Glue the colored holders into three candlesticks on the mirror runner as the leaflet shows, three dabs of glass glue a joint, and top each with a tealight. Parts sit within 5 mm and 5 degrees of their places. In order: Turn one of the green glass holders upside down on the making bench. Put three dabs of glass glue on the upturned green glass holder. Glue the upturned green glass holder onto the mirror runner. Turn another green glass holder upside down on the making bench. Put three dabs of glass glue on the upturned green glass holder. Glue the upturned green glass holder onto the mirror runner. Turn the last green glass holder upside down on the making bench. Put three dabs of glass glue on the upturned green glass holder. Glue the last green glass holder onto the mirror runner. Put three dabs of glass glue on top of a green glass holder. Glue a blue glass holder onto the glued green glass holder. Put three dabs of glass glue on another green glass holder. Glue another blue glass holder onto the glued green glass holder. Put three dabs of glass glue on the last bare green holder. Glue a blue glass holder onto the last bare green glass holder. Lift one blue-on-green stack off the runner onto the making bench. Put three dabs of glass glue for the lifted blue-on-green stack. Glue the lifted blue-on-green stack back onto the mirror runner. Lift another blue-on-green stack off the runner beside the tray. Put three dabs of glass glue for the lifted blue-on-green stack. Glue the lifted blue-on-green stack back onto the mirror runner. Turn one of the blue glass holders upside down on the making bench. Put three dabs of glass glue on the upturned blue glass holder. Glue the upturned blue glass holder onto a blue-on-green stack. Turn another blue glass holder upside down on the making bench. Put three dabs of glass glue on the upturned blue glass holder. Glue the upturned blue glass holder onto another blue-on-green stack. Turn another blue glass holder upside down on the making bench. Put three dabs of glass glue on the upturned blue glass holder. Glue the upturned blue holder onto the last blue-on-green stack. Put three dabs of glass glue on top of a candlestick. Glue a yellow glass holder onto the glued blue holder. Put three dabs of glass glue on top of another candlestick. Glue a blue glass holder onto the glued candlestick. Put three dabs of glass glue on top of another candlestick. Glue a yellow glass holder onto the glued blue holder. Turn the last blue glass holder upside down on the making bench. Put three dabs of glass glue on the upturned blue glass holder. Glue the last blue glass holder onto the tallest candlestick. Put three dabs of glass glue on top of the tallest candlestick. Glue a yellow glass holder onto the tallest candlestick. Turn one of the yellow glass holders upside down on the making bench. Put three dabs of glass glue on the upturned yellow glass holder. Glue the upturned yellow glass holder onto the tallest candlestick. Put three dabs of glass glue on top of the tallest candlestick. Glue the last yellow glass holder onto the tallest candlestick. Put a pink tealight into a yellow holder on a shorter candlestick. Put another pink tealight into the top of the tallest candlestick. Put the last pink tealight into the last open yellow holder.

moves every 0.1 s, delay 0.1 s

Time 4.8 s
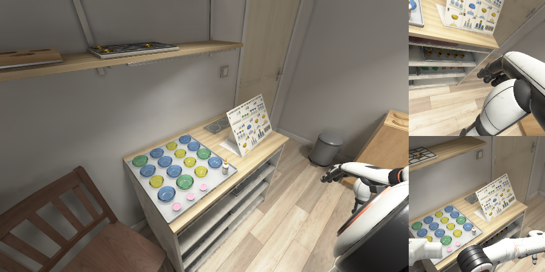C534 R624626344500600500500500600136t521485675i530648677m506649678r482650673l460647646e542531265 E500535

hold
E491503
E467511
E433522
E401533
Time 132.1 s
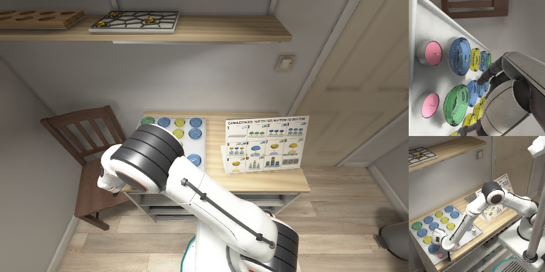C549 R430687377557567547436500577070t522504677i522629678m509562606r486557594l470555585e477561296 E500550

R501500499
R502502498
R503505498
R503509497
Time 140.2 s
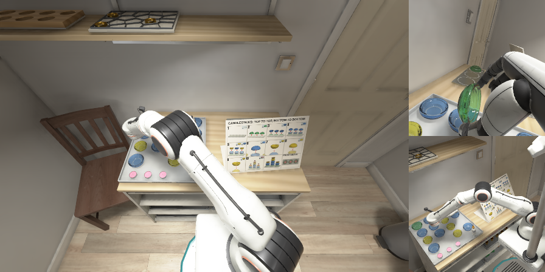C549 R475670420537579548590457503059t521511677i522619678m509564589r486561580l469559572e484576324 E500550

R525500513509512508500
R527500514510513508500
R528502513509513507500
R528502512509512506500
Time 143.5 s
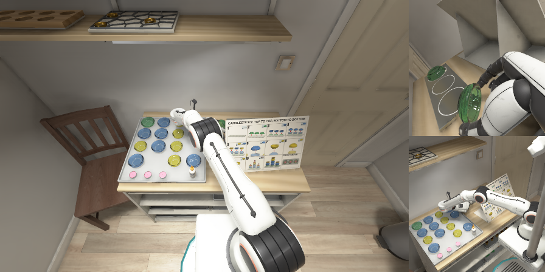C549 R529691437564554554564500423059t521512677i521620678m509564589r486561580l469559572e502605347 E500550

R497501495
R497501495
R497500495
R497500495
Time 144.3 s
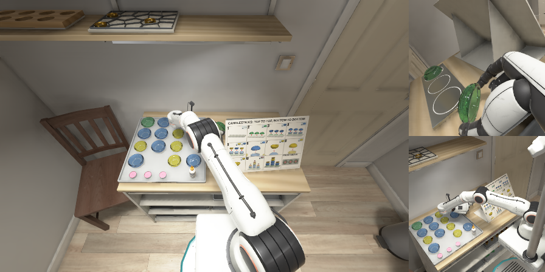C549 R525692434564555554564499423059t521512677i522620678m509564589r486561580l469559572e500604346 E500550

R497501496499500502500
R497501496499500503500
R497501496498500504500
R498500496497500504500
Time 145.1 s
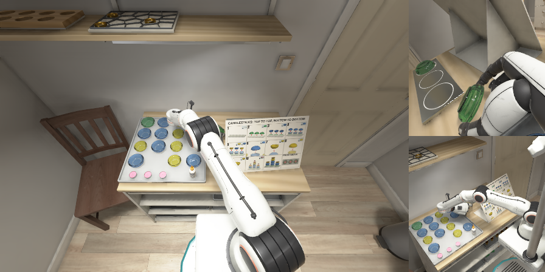C549 R522694431560563550564499423058t522512677i522620678m509564589r486561580l469559572e500602345 E500550

hold
hold
R501500499499499502500
R501501498498499504500
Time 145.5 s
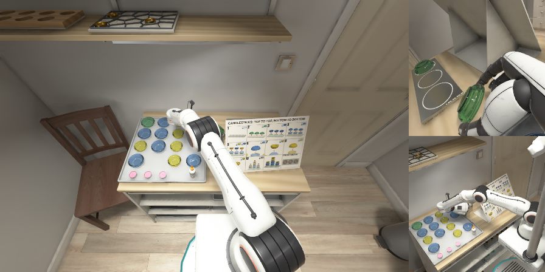C549 R522694431560563549564499423058t522512677i522620678m509564589r486561580l469559572e500602345 E500550

R501501498497500504500
R500502497496500505500
R499503497496500505500
R499502497497500505500
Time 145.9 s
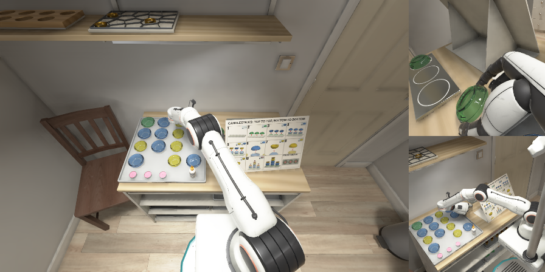C549 R521695430555570546564500423058t522512677i522619678m509564589r486561580l469559572e501599345 E500550

R498502497497500504500
R498502497497500504500
R499502498497500504500
R500502498497500504500
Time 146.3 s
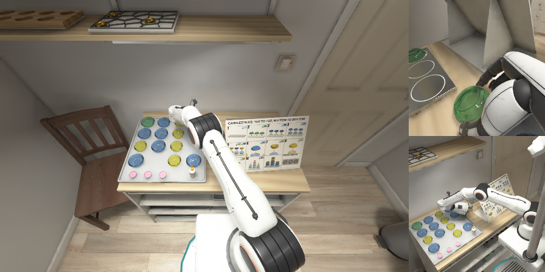C549 R520697429551575543564500423056t521514677i522618678m509564589r486561580l469559572e502598345 E500550

R500502498497500504500
R500502498498500503500
R501501498499500502500
hold
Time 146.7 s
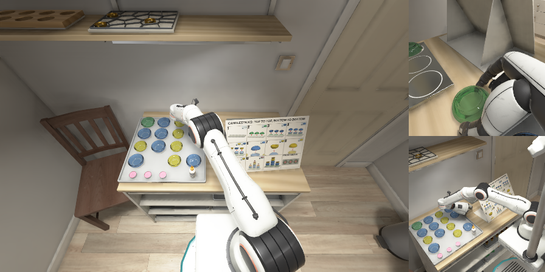C549 R519699428548578540564500423056t521514677i522618678m509564589r486561580l469559572e503598346 E500550

R501499499
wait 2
Rt501507500i500493500
Rt500501500i500499500
Rt500499500i500501500
Rt500498500i500501500
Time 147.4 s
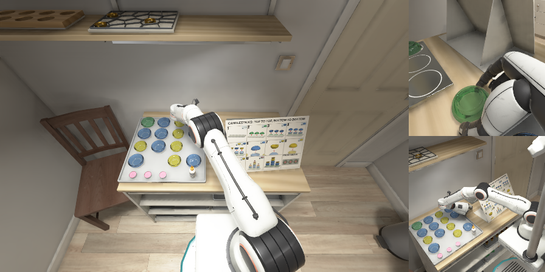C549 R519699428547579540564500423057t521513677i521619678m509564589r486561580l469559572e503598346 E500550

R501499499t500498500i500502500
Rt500497500i500503500
Rt500493500i500508500m500499505r500499502l501498503
Rt500493500i500508500m500498510r500499505l501497504
Rm500497511r500495507l501497508
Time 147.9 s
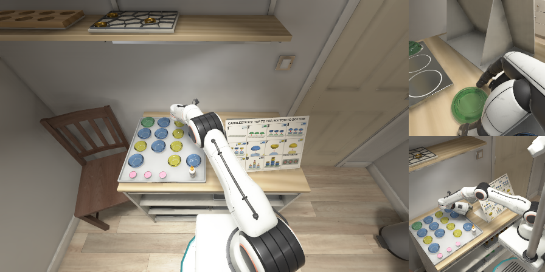C549 R519699428547579540564500423063t521509677i521623678m509564590r486560580l469559573e503598346 E500550

Rm499500508r500498508
Rm499500506l500500505
Rr500501505l500500502
Rm500500503r500500503l500500503
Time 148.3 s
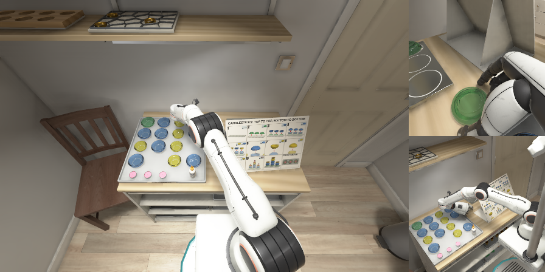C549 R519699428547579540564500423070t521504677i521628678m509562602r486557589l470556581e503598346 E500550

Rr500500503
hold
hold
R501496499
R501493500499499501500
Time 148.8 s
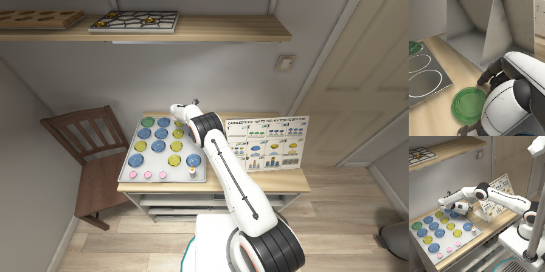C549 R519699428547579540564500423070t521504677i521628678m509562605r486557593l469556584e503598346 E500550

R501488500
R501484499498499502500
R501480498498498502500
R500479498497498503500
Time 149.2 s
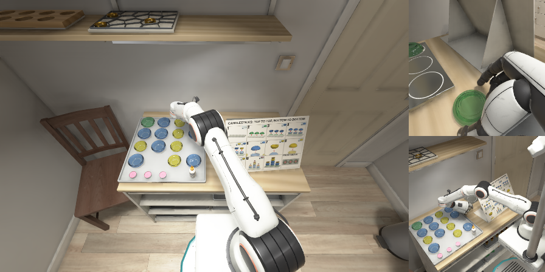C549 R519695428545580539565500424070t521504677i521628678m509562605r486557593l469556584e504593345 E500550

R497481497495498504500
R494483494492497505500
R490488490489496506500
R486490488487495507500
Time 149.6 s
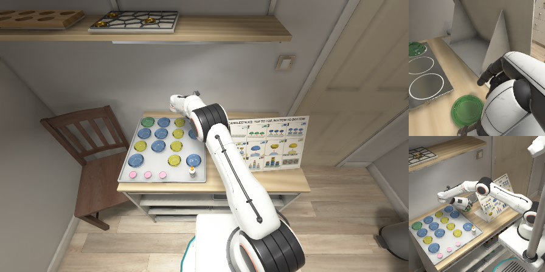C549 R517687427538586534569498427070t521504677i521628678m509562605r486557593l469556584e505586343 E500550

R484492487486494508500
R483492487486494508500
R484493487487494508500
R483494487487494509500
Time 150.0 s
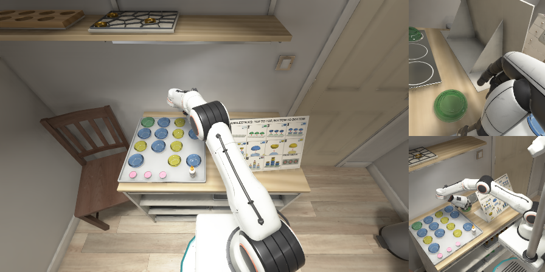C549 R509684421526595519575492435070t521504677i521628678m509562605r486557593l469556584e505583342 E500550

R483492487488493509500
R481491486488492510500
R480490487488492510500
R480490488488492510500
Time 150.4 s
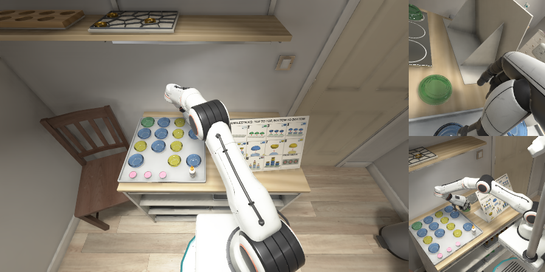C549 R500681415511599502583492445070t521504677i521628678m509562605r486557593l469556584e505581341 E500550

R481490488489492510500
R481490487489491510500
R479489486490490511500
R478489486490490511500
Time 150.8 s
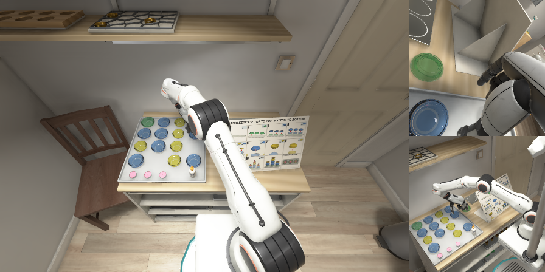C549 R490677409497599486590496458070t521504677i521628678m509562605r486557593l469556584e504580340 E500550

R480489485491490510500
R481490485491490510500
R481489485491489510500
R482489486491488510500
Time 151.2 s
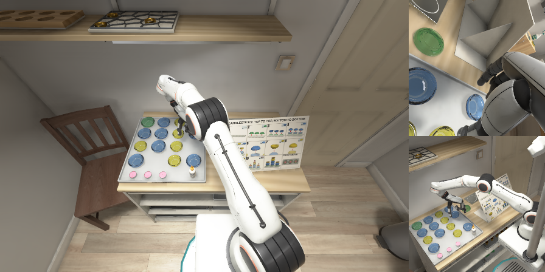C549 R480672402486594470596506472070t521504677i521628678m509562605r486557593l469556584e503577338 E500550

R482489485492488510500
R483490484492488510500
R484490483493488510500
R485490483493487510500
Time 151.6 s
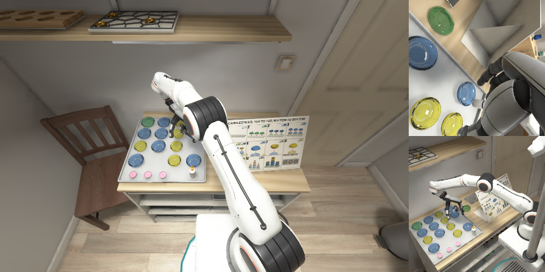C549 R472668395479587455598518489070t521504677i521628678m509562605r486557593l469556584e501575336 E500550

R486490484493487509500
R487491484494487508500
R488491483494486508500
R489491482494486508500
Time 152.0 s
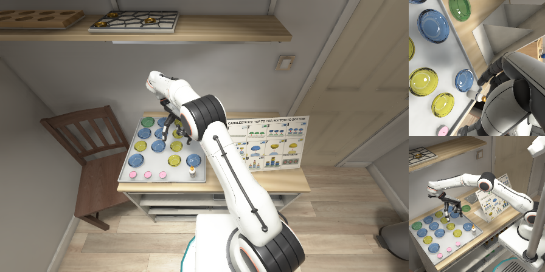C549 R465663387478579442595531506070t521504677i521628678m509562605r486557593l469556584e500571333 E500550

R489492483494486507500
R488491483494486507500
R489492483495486507500
R491493483495485507500
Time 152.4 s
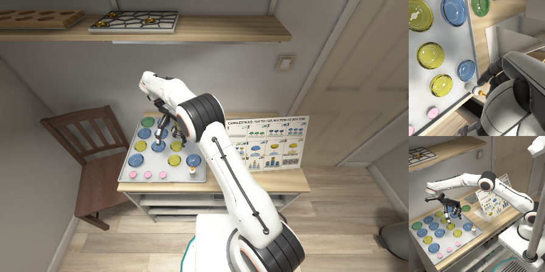C549 R460659379484571431588542523070t521504677i521628678m509562605r486557593l469556584e498568330 E500550

R492495482495485507500
R494496483495485506500
R494496483495485505500
R493496482495485505500
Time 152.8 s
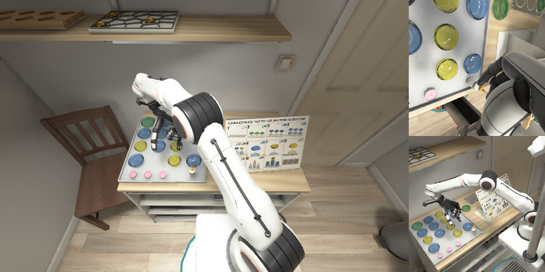C549 R457657372494564423576553538070t521504677i521628678m509562605r486557593l469556584e497565326 E500550

R495496482496485505500
R497497482496484505500
R498498482495484505500
R498500483495484504500
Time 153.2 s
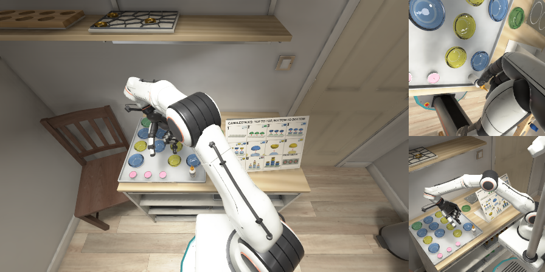C549 R455656364509558419560561551070t521504677i521628678m509562605r486557593l469556584e495562322 E500550

R500500483496484504500
R500499483496484504500
R501499483496484503500
R502501483495484503500
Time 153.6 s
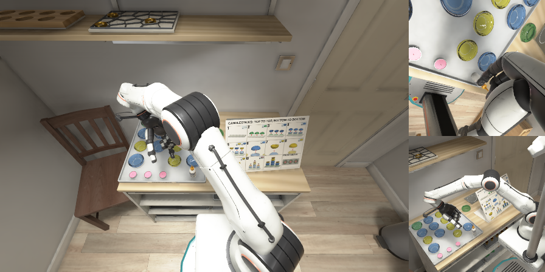C549 R455656357526553419543569559070t521504677i521628678m509562605r486557593l469556584e494559318 E500550

R502501484495484503500
R503501485496484502500
R503503485496484502500
R504503488496485502500
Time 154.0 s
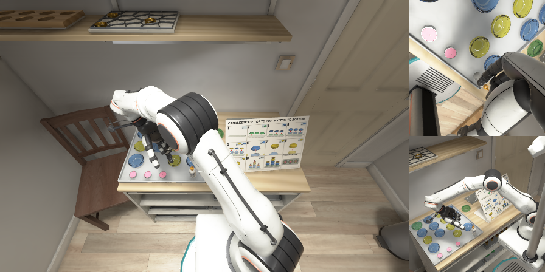C549 R456656351544549424525574562070t521504677i521628678m509562605r486557593l469556584e493557313 E500550

R503502493497491501500
R502500497
R501499499500500500500
hold
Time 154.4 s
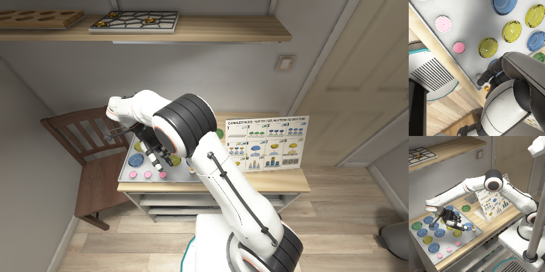C549 R458658348554546429515578561070t521504677i521628678m509562605r486557593l469556584e492556311 E500550

R501499499500499500500
R502501494498493501500
R502503489496488502500
R503503488496486502500
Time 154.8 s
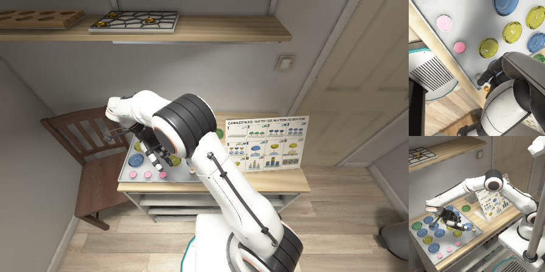C549 R458658347557545431511578561070t521504677i521628678m509562605r486557593l469556584e492555311 E500550

R504503489497488501500
R503502492498492501500
R502500495499495501500
R502499498
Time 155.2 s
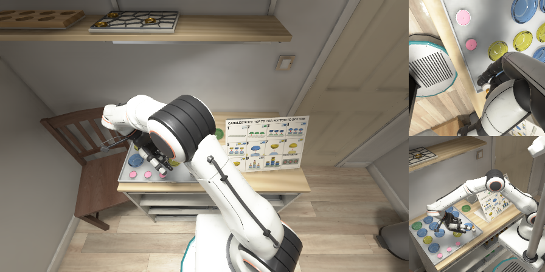C549 R460659344567543440499582558070t521504677i521628678m509562605r486557593l469556584e491554308 E500550

hold
hold
hold
Rt500499500i501502500m500500501
Rt500495500i503507500m499501516
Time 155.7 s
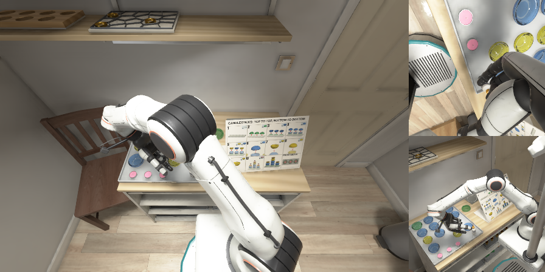C549 R460659343568543441498582558070t521504677i521629678m509562605r486557593l469556584e491553307 E500550

Rt500488500i507508501m498516546
Rt501485499i508515499m499558565
Rt501487498i508509500m501575552
Ri505507499m502559522
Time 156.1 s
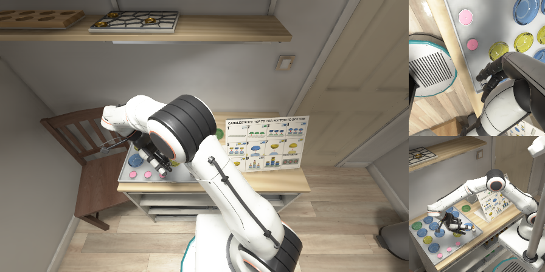C549 R460659343568543441498582558109t521490676i529643678m507598668r486557593l469556584e491553307 E500550

Rt500496499i503504499m502530502
Rm501515499
hold
Rt500508501i500498500m500496500
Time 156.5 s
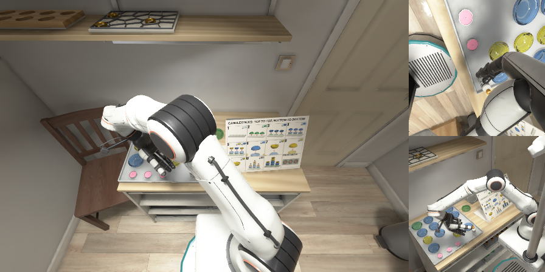C549 R460659343568543441498582558136t522484675i533648677m509646678r486557593l469556584e491553307 E500550

R502500498499498500500t500514502i500492501m500488500
R503500496498496500500t500516501i500488500m500488500
R504501494497492500500t500513500m500488500
R506502493496489499500t499511500m500488500
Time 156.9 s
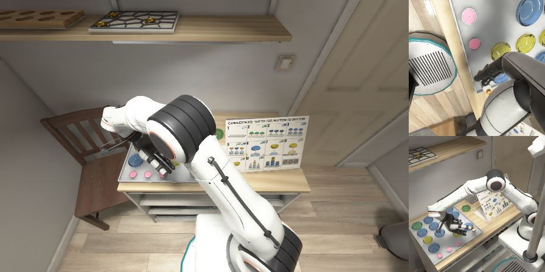C549 R461659342571542443496583556114t522500677i533635680m509635678r486557593l469556584e491553307 E500550

R507504491495486499500t499512500i501495499m500488500
R508505490495484499500t500513500i500489500m500488500
R508503490495484499500t500511500i500487500m500488500
R509503490494484499500t500509500i500488500m500488500
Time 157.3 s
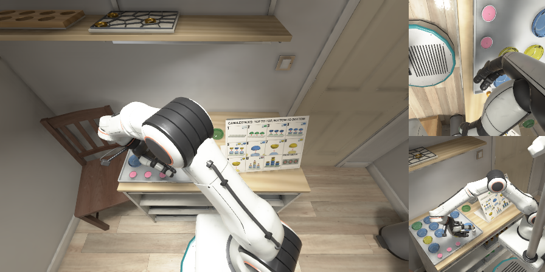C549 R464661340583537457486587547086t521515677i533626678m509619678r486557593l469556584e490552304 E500550

R509503491494484499500t500502500i500488500m500495500
R509504491493484499500t500501500i500489500m500496500
R508505492493484499500t500502500i500495500
R509505494493484498500t500503500i500497500
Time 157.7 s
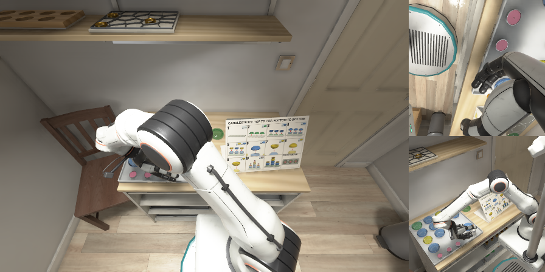C549 R468663337592531475477592533069t521520677i533611678m509611678r486557593l469556584e489551301 E500550

R509504494493485497500t500502500m500499500
R509504494493485497500
R508505494493485497500t500501500
R508504494493485497500m500501500
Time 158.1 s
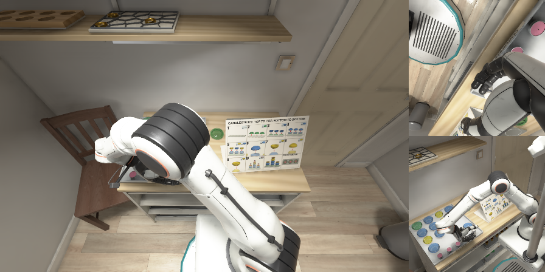C549 R472665336597525495476595517065t521522677i533610678m509609678r486557593l469556584e488551298 E500550

R509504495493485497500
R509504496493485496500
R508505497493485496500
R508505497492485495500
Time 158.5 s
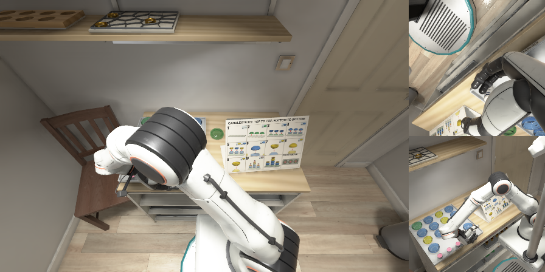C549 R475667335597520516479598501065t521523677i533609678m509610678r486557593l469556584e487550296 E500550

R508504498492486495500
R508504498492486495500
R507504498492486494500
R508503498492486494500
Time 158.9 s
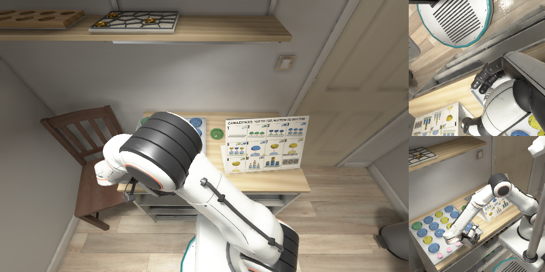C549 R478669336592516535489598485065t521523677i533609678m509610678r486557593l469556584e485551293 E500550

R508503500492486494500
R508503500492486494500
R506503499492487493500
R505502499492487493500
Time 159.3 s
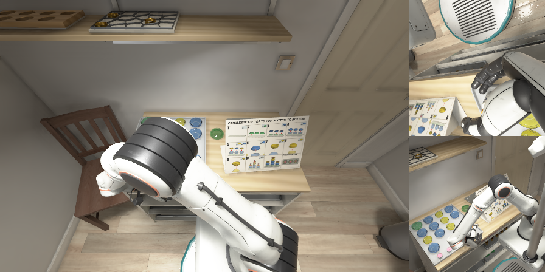C549 R480670336584513552503596472065t521523677i533609678m509610678r486557593l469556584e484552291 E500550

R505503500491487492500
R505503500491487492500
R505503501492488492500
R505502501492488492500
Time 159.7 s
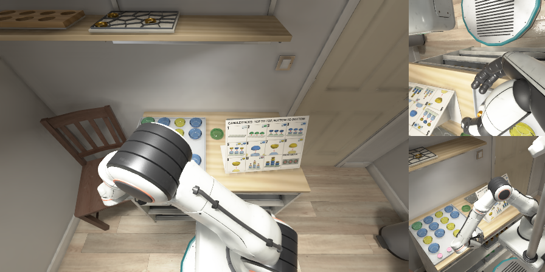C549 R481672337574511567521590462065t521523677i533609678m509610678r486557593l469556584e481553290 E500550

R505503501492487491500
R505503501492488491500
R505503500492489491500
R504503500491489491500
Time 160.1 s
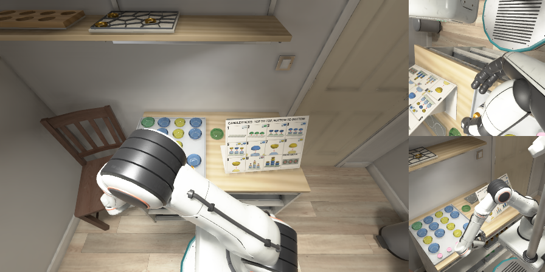C549 R482673339562511578540581457065t521523677i533609678m509610678r486557593l469556584e479555288 E500550

R504503500491489490500
R503503501492489490500
R502504501492489490500
R502504501492489489500
